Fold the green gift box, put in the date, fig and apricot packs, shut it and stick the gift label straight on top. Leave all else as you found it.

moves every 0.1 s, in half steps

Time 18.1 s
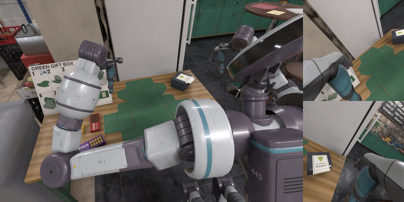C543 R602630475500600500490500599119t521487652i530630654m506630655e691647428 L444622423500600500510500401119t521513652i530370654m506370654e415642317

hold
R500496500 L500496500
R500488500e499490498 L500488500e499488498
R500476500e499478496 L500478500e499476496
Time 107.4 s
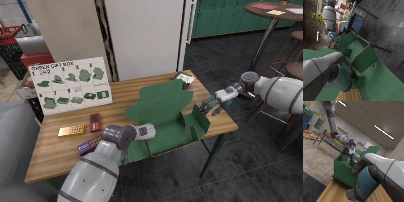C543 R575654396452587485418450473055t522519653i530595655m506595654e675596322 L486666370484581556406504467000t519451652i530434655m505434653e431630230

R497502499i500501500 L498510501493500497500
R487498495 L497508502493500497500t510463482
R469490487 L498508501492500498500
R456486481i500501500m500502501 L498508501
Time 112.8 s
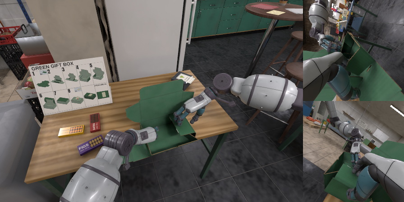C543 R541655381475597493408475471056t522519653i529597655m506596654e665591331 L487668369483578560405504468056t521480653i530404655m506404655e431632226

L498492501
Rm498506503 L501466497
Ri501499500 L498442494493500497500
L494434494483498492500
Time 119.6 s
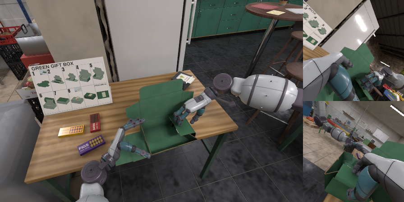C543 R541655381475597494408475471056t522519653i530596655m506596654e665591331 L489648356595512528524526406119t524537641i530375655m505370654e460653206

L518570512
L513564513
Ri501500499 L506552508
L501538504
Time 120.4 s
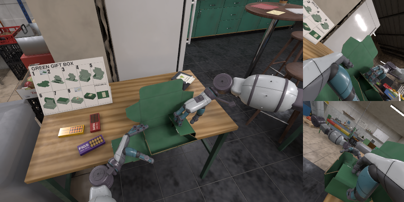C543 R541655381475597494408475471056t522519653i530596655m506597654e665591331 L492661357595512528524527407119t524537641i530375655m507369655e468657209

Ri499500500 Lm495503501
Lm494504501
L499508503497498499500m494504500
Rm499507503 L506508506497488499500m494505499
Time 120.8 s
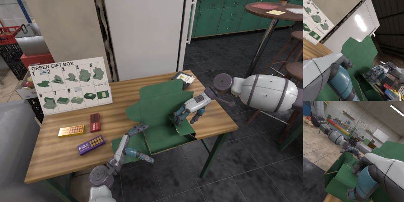C543 R541655381475597494408475471056t522519653i529596655m506596655e665591331 L492660357595512529525528407119t524537641i530375655m505370655e469657209

L514510507496474498500
L520510508496466498500m496502498e546518450
R500526500 L523510509495462496500m498500499e551518451
R498524501 L523510513495462496500t500501499m499498500e559516458
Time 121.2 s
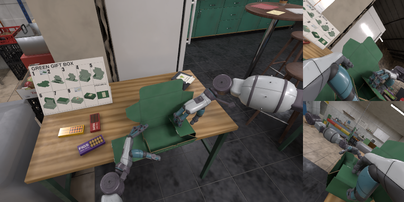C543 R541656380476597494407475471058t522519653i529596655m505600656e665591331 L495661359586512550545528415119t524537641i530375655m506371653e478660201

Rm500503502 L522508514495462496500t500502498m499497502
Rm500502501 L520506515496460498500t499502498m498500503e549508469
R499510503m500499500 L520506515496460498500t494501498m497501503e538506474
Rm501498500 L520508515498462497500t493500499m497503502e545506481
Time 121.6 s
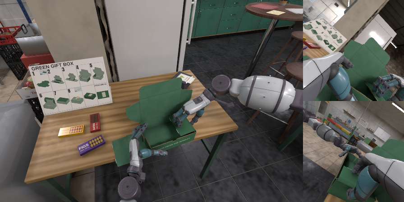C543 R541658381478597493407477471059t522519653i529596655m505602657e665591331 L499661363570513571566528430119t520539639i530375655m507367656e489663195

Rm501496499 L520508515497462495500t495499500m496505501e564508491
Rm501495499 L520508515497462495500e580508497
R504504502m500495498 L516508513498466497500e580506501
Rt500501500m500495498 L508508509498478497500
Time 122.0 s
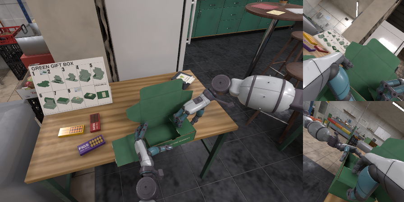C543 R541658381478597493407477471057t522519653i529596655m506599655e665591331 L501660367551512585581527447119t517538639i530375655m506370656e505664195

Rm500495499
Rm500496499
hold
hold
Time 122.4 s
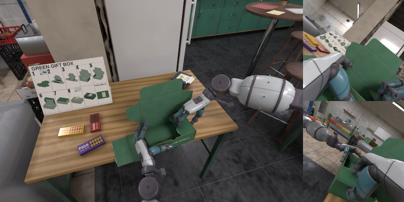C543 R541658381478597493407477471055t522520653i529596655m506596654e665591331 L501660367550512586581527449119t517538639i530375655m506370656e508665195

R498512504503498491500
R496518508505496479500
R492526510508494476500
R491530511508496476500
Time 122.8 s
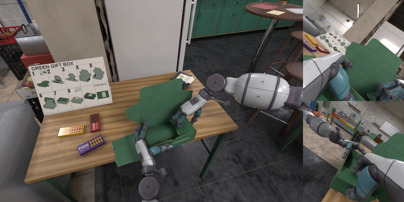C543 R541661383491600497406490467055t522520653i529596655m506595654e661589334 L501660367550512586582527449119t517538639i530375655m506370656e508665195

R492536506505498479500
R495534503506498484500m500500501
R498526501m500501501
R499510503
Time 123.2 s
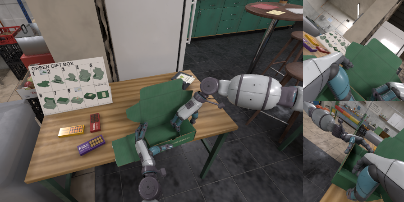C543 R540667383500600500406500466055t522520653i529596655m506596655e655588337 L501660367550512586582527449119t517538639i530375655m506370656e508665195

hold
hold
L499490498498502497500e418494493
L499472496498506497500e361486490
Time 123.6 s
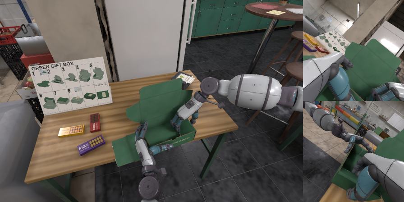C543 R541667383500600500406500466055t522520653i529596655m506596655e655588337 L501659367550512585581527448119t517538639i530375655m504371656e504664195

L496460493499510498500t486496500m502499497e337476494
L495454489499514506500t486495501m504497497e332462502
L493452486497520514500t489495501m502498498e318444509
L490456485496526519500t493496500m500499500e315428516
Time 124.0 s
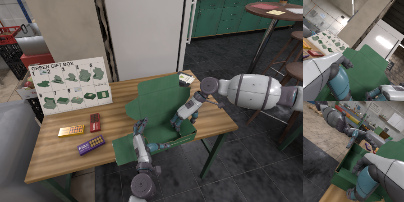C543 R540666383500600500406500466056t522520653i529596655m506596655e655588337 L501649364558517579573531439119t503533640i530375655m506369654e469657194

L489464483496528522500t496499499e326416521
L487468485494528523500t501502500e344410526
L488470486496526522500t504503500e368412526
Rm501500499 L493480493497518514500t504504499e419440519
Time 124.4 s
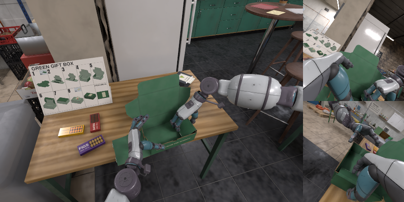C543 R540667383500600500406500466056t522520653i529596655m506596655e656588337 L499644361568529568556539427119t504531642i530375655m506369654e438640199

L498494497t502506497e467474508
hold
Rm500499500
Rt499500500
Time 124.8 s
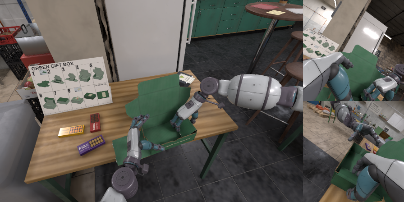C543 R540667383500600500406500466056t522520653i529596654m506597654e655588337 L499643361569530566555539426119t505534640i530375655m506369654e434637200

Ri501500500
Rm499499500 L502500499
L502498496
Rm499499500
hold
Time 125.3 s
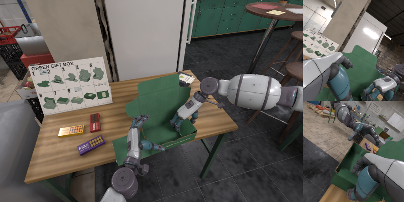C543 R540667383500600500406500466056t521520653i530596655m506597654e655588337 L499643360569530566555539426119t505534640i530375655m506369654e433637200

hold
Rm500498500 L502502506499510513500t517477513i500499500m500504501
L501502509497520524500t516474513i500503499m500508500
Ri499500500 L497498514497524531500t512475509i500506499m500510500
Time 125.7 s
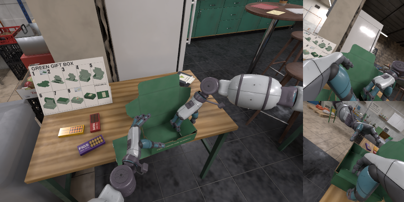C543 R541666383500600500406500466056t521519653i530596655m505596654e656588337 L500643361570535562547542422119t518517650i530377655m506373654e427631204

Rt500501500 L496502512497526531500t504485503i500509499m500510500
L498500511497528531500t501489501i500509500m500510501
Rm501499501 L498500511497528531500t500490500i500510500m500511500
Rt501501500 L499498513496524529500t500489500i500510500m500511500
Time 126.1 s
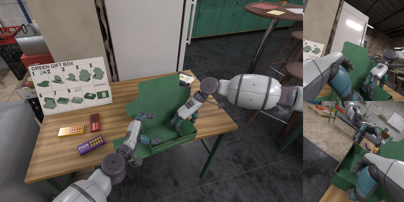C543 R540667383500600500406500466056t521519653i529596654m506596655e655588337 L500644363571552548522549415090t521498654i530389655m506387655e413613216

Rm501500500 L498500511495522528500t500490500i500510500m500511500
Rt501502500 L500498510496522527500t500490500i500510500m500511500
L500500507496522527500t500490500i500505500m500505500
Rm499500500 L501500509496522527500t500492500i500505500m500505500
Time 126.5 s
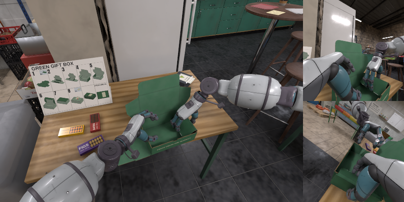C543 R540667383500600500406500466056t521519653i529596654m506596655e655588337 L500645364566565536500549413065t521485653i530401655m506400655e405595229

L500500510496522527500t500497500m500504500
Rt500502500 L501502509496522527500t500497500
L501500509496522527500t501493499i500506499m500503499
L502500511496524529500t500500499i500501500m500501500e498416564
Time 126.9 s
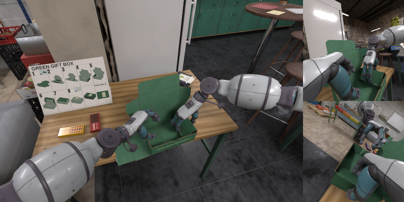C543 R540667383500600500406500466056t521519653i529596654m506596655e655588337 L500645366558577526478545414055t521479653i530405654m506404654e402578242

L503500512497526531500t500501500i500499500e504416567
L503502512495526532500e511414570
Rt500503500m500501500 L502498513495526532500e515414569
L505500511495528532500e522422568
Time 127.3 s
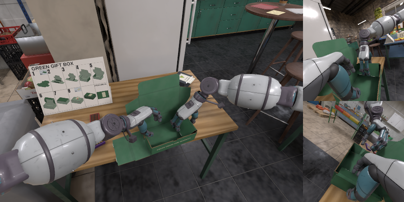C543 R540667383500600500406500466056t521520653i529596655m506596655e655588337 L500646367543589515454536419056t521481653i530404654m506404655e404562255

L507502510495528532500e526428567
Ri501499500 L506500513495526532500e529432565
Ri501499500 L505504511496526534500e533438562
L506504513498526533500e536444560
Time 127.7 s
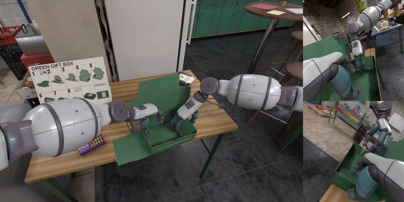C543 R540667383500600500406500466056t521520653i530596655m506597654e656588337 L500647369524597506432521429056t521480653i530404654m506404655e409550267

Rt501501499m501499500 L511510512497526531500
L516526513496524529500
L520546518497518524500
Rm500499500 L525566522498510516500e548516557
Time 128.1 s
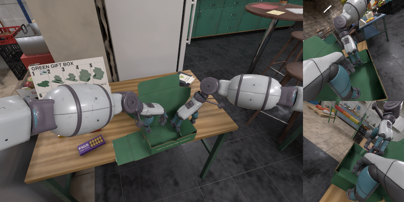C543 R540667383500600500406500466056t522520653i530596655m506597654e655588337 L502652372505600502419505441056t521480653i530404654m506404655e418544279

Rt500501500 L525580522e541540547
L521582517501502502500e534550535
L516580509e526552524
Rt500501501i499499500 L509568506
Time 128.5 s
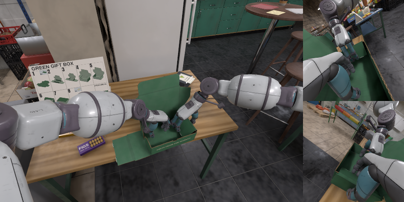C543 R541667383500600500406500466055t522520653i530596655m506596655e656588337 L506669375502600501418502443056t521480653i529405654m506404655e425554287

L505554504
Rm499499500 L502544499
Rt500502500 L501540497
L498540494t499498500
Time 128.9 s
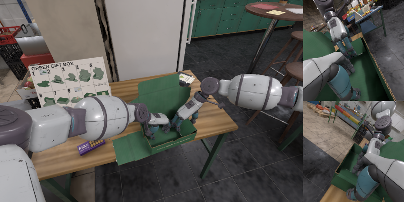C543 R541666383500600501406500466056t521519654i529596655m505596655e655588337 L507674376500600501418501443057t522482653i529404654m506405654e428557289

Ri501500500 Lm500499500
R496504505499500498500 Lt499497501
Lt499496501i501499501
Rm501500500 Lt500497501i501500501
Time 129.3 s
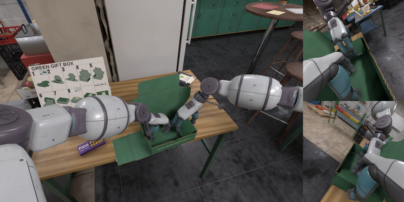C543 R541667383500600500406500467056t521520654i530596655m505596655e655588337 L507674376500600500418500443057t522482653i529404654m506404654e428557289

R500502507t500501500i500496500 Lt500493500i500504500m500502500
R502504511i500495500 Lt500488499i500507499m500504499
R505506511t500502500i499500500m500499500 L498540494
R506508513t500507499i500498499m500497499 Lt500490500i500506500m500501500
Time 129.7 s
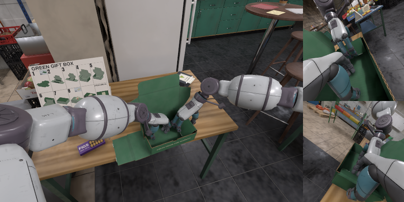C543 R541667383500600500406500466054t521521654i530595655m506596655e655589337 L507674376500600500418500443054t521481653i529405654m506408653e428557289

R507508514t500507499i500497499 Lt500492500i500504500
R507508514t500506499m500496499e501494502 Lt500494500i500502500m500498501
R507506514t500504500i500495500 Lt500495500
R507506514t500504500m500495500 Lt500496500i501500500
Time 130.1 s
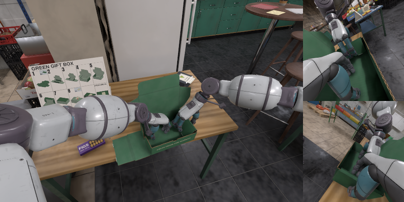C543 R543668385500600500406500466044t521528653i530592654m506593654e655588337 L507674376500600500418500443055t521481653i529406654m506406654e428557289

R508510512t500502500m500497500 Lm500498500
R508510512t500502500i500496500m500497500 Lt500497500
R506510513t500502500i500496500m500497500
R506510513i499496500m500496500 Li500499500
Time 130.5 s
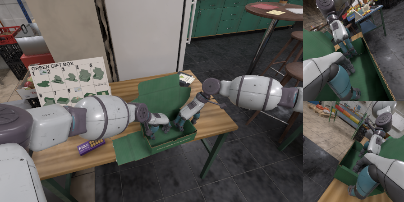C543 R544670386500600500406500466039t522531653i530590655m506591654e656589336 L507674376500600500418500443056t522482653i530406654m506405654e428557289

R505506511t500502500i499495500
R504500509t500502499i500495499m500496499 Lt500496500i500500501
R501494509 Lt500494500i500501500m499500500
R500492507t500501500i500496499 Lt500493500i500502500m500501500
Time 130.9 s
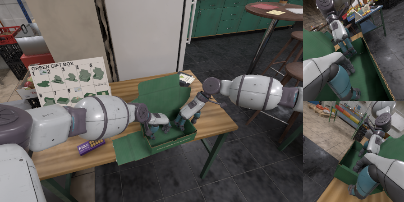C543 R545669386500600500406500466035t522533652i530588654m506589654e656589336 L507674376500600500418500443056t522481653i530406654m506405654e428557289

R500492507t500501500
R502492506
R502490506t500501500i500496500m500497500 Lt500494500
R502492506
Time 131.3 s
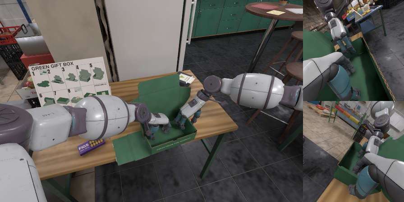C543 R545667386500600500406500466033t522534652i530587655m506588654e657588337 L507674376500600500418500443056t522482653i530406654m506406654e428557289

R500494507t500501500 Li500501500
Rt500502500i500496499m500497499 Lt500495500m500499500
hold
hold
Rm500497500 Lt500494500
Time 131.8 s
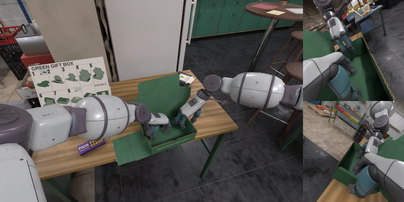C543 R545666386500600500406500466030t522536652i530585654m506586654e657587337 L507674376500600500418500443056t522482652i530406654m506405654e428557289

Ri500497500 Lt500493500m500501500
Rt500501500 Li500502500
Ri500496500
Rt500502500m500497499
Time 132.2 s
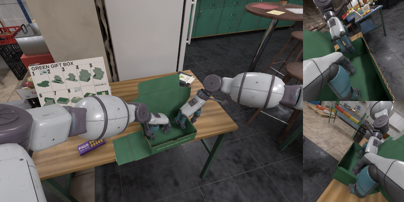C543 R545666386500600500406500466028t522536652i530585655m506585655e657587337 L507674376500600500418500443055t522481652i530405654m506406654e428557289

Lt500494500
Ri500496499m500497499 Lm500499500
Rt499501500m500497500 Lt500495501i500501501
Rm500497500
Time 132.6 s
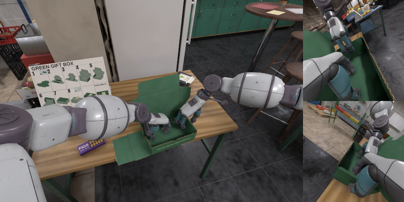C543 R545666386500600500406500466026t522538652i530583655m506584654e657587337 L507674376500600500418500443056t522482653i530406654m506405654e428557289

Rt500501500i500496499
Rt500501500m500497499 Lt500495500
R501504504i499496499 Lt500496500
Rt500501500m500497499 Lt500497500i500499500
Rm500497499
R502504506
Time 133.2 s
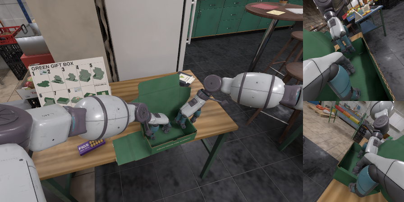C543 R545666386500600500406500466023t522539652i529582654m506583654e657587337 L507674376500600500418500443056t522481653i530406654m506405654e428557289

Ri500496500
Rt500501499m500497499 Lt500496500
Ri500495499m500496499 Li500500501
Rt500503500 Lt500495500
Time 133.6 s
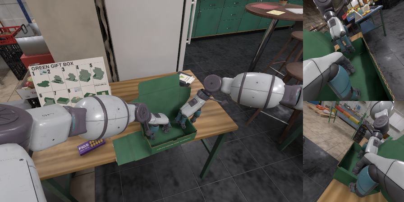C543 R545666386500600500406500466021t522540652i529581655m506582654e657587337 L507674376500600500418500443056t522482653i530406654m506405654e428557289

Rt500503500i500495499
Rt500504499i500495498m500497499 Lt500496500
Rt500505498i500493498m500496499
Rt500506498m500495499 Li500499500
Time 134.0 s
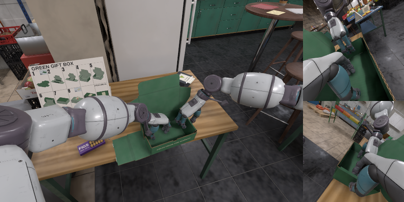C543 R545666386500600500406500466018t522542651i529580654m506581654e657587337 L507674376501600501418501443056t522482653i529406655m506405654e427557289

Ri500493499 L498540494501500497500t500497501m500499501
Rt501506499
Rt501508498i500493498
Rt501509498i500492498m500495499
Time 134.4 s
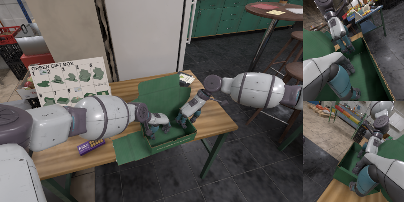C543 R545666386500600500406500466015t522543651i530578654m506579654e657587337 L507674376500600500418500443056t521482653i529406654m506405654e428557289

Rt501510497i500491497
Rt501511497i500491497m500494498
Rt501512497i500490497
Rt501513496m500494498 Lt500498500
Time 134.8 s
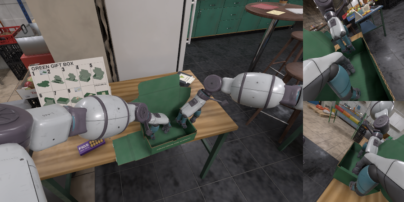C543 R545666386500600500406500466012t522544651i530576654m506578654e657587337 L507674376500600500418500443056t521482653i529406654m506405654e428557289

Rt501513496i500490497 Li500498500
Rt501515495i500489497m501493498
Rt501516495i499488497
Lt500497500i500499500
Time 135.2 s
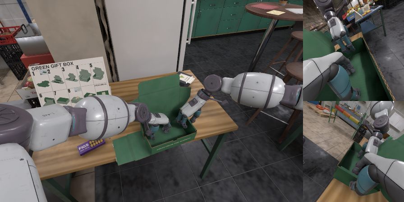C543 R545666386500600500406500466010t522545652i530575654m506576654e657587337 L507674376500600500418500443056t521482653i529406654m506405654e428557289

Rt501518494i499487496m500492497 Lt500495500
Rt502520493i500486495m500492497 Li500500501m499500500
Lt500493500i500501500m500501500
Rt502522492i500486495m500492497
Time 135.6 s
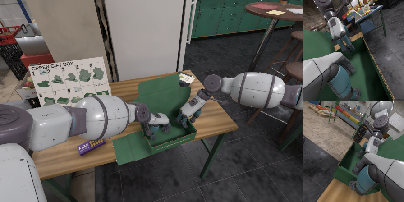C543 R545666386500600500406500466009t522545652i530574654m506575654e657587337 L507674376500600500418500443056t521482653i529406654m506405654e427557289

Lt500494500
Rt502523491i499485494m500491496 Lt500495500
hold
Rt503524490i500484494
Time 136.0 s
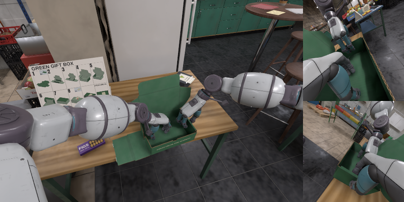C543 R546666386500600500406500466008t522546652i529574654m505575654e657587337 L507674376500600500418500443056t521482653i529406654m506405654e428557289

R496504505 Lt500494500
Rt503526490i500483494m501490496
hold
Rt503527489i499482493
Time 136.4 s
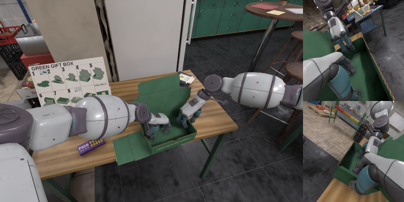C543 R546666386500600500406500466007t522547652i530573654m506574654e657587337 L507674376500600500418500443056t521482653i529406654m506405654e428557289

hold
Rt503528487i499481492m500489495
hold
R495508503t504530487i500480492m501489495
R495514503
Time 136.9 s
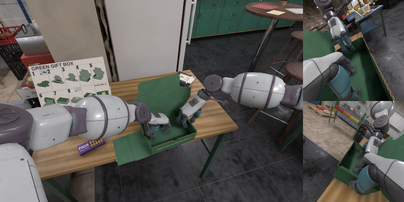C543 R546666386500600500406500466006t522547651i529573654m505574654e657587337 L507674376500600500418500443056t521482653i529406654m506405654e428557289

R497520502t504531486i500479491
R498528501
R497536499
R499542498499502498500e499510498
